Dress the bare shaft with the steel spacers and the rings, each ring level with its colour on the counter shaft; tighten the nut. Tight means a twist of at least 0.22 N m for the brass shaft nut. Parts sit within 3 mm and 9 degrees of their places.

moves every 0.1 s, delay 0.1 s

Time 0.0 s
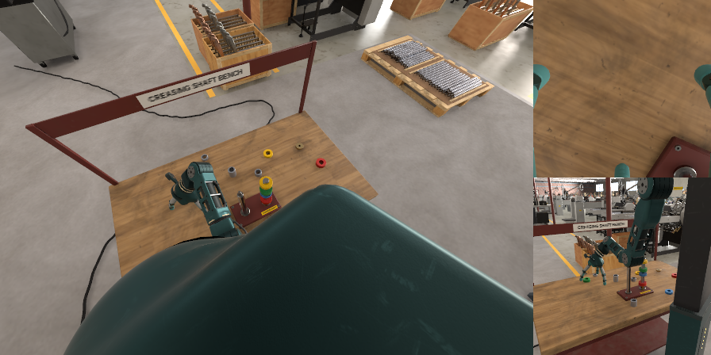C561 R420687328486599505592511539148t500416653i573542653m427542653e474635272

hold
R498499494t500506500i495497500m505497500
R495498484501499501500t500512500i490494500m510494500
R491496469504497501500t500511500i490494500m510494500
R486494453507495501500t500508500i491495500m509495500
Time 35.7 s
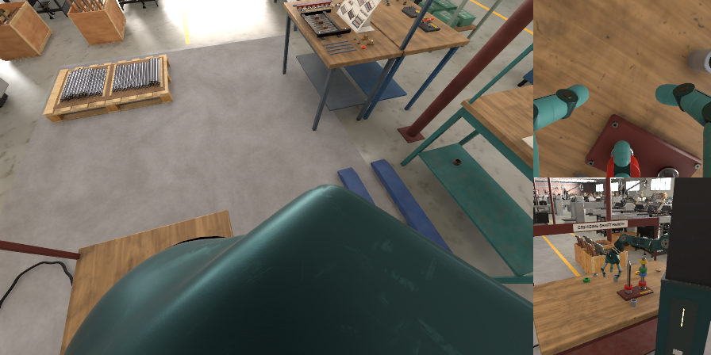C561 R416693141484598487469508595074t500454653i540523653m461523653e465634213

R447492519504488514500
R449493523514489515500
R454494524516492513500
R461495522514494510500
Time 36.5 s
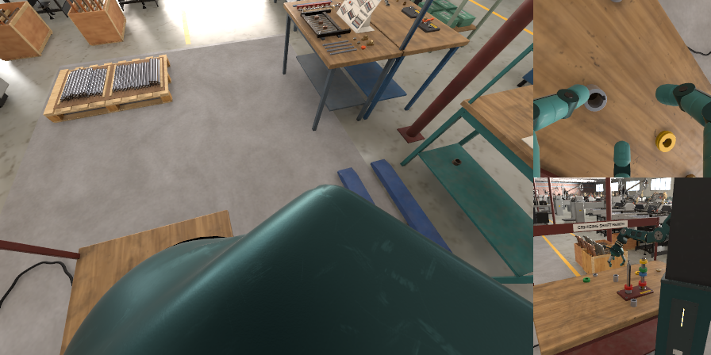C561 R382689157459591497449480584074t500455653i540523653m460523653e449626212

hold
hold
hold
hold
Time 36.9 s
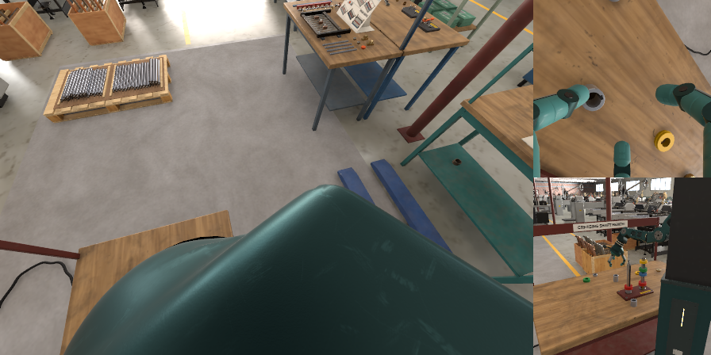C561 R381688157459591498450480584074t500455653i540523653m460523653e449626212

R500502500
R500509500e501509500
R500517500e501519500
R501523501e501524501
R500525500e500522500
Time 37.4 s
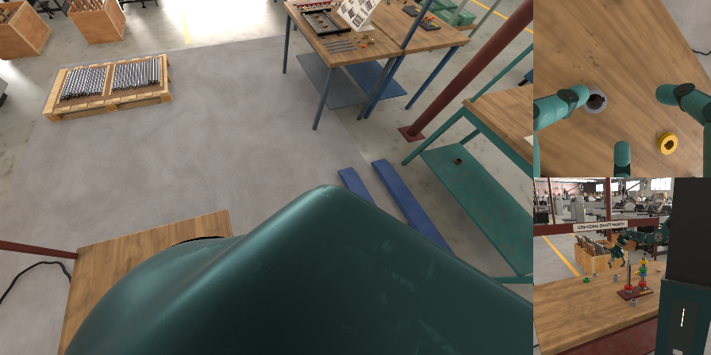C561 R381689157459591498450480584074t500455653i540523653m460523653e449626212

R500526500e500521500
R500522500e500521500
R500515500e501521500
R500506500e501514500
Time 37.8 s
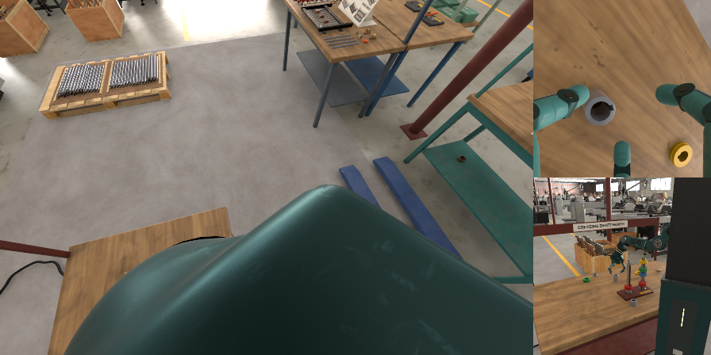C561 R382690157459591498450480584074t500455653i540523653m460523653e449626212

hold
R500500500
hold
hold
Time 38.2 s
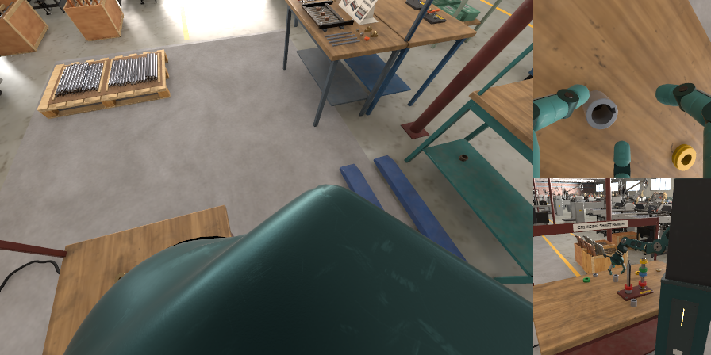C561 R382688157459591498450480584074t500455653i540523653m460523653e449626212

R501509500500497500500t500503500i498499500m502499500
R502517500500494501500t500505500i496497500m504497500
R502518500500494501500t500506500
R501516500500496500500i496497500m504498500
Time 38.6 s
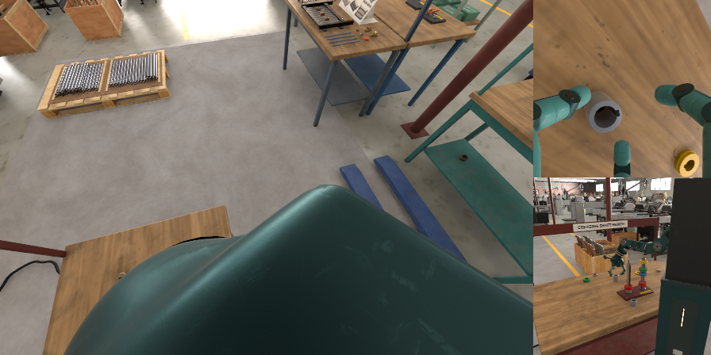C561 R382693157459591495445479581068t500458653i537522653m463521653e449626212

R500510500t500507498i493496498m507496498
Rt500500499i498499500m502499500
Rt500499500
hold
